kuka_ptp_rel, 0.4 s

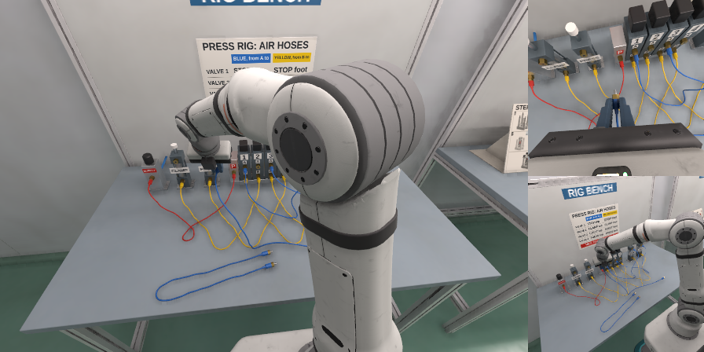R joints -31 12 104 -21 46 50, 558 230 1013, 42 -5 -91, -12 -99 0, 12. Torso joints 390. Base. Head -6 40. Camera 8 141 1431, 76 -8 -64, -10 -99 0

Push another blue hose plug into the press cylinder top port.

PTP_REL {A1 -0.22, A2 8.73, A3 -8.81, A4 1.65, A5 -1.57, A6 -5.18}
GRIP(0.0)
